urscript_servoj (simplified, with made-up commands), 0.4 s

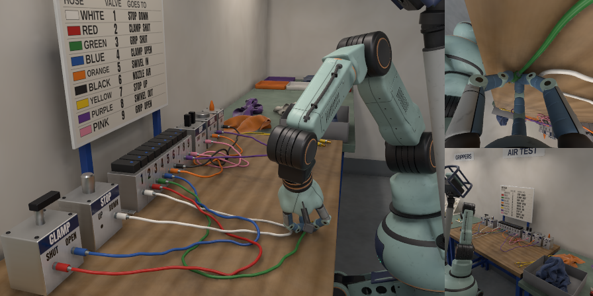R joints -63 28 87 -19 88 84, 239 359 14, -9 -47 -88, 97 -23 2, 5, tips 0 -18 145, 5 4 145, -5 4 145. Torso joints 73. Base. Camera 181 1199 461, 27 -91 -30, -96 -28 -1
servoj([-1.0916, 0.4888, 1.5147, -0.3236, 1.5394, 1.4613])
rq_move(246)
set_thumb([0.000, -0.018, 0.145])
set_index([0.005, 0.004, 0.145])
set_middle([-0.005, 0.004, 0.145])
set_torso([0.073])
set_base([0.000, 0.000, 0.0000])

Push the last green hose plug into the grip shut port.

servoj([-1.0913, 0.4840, 1.5381, -0.3334, 1.5195, 1.4735])
rq_move(201)
set_thumb([0.000, 0.008, 0.128])
set_index([-0.026, -0.015, 0.114])
set_middle([0.027, -0.016, 0.113])
set_base([0.000, 0.000, 0.0004])
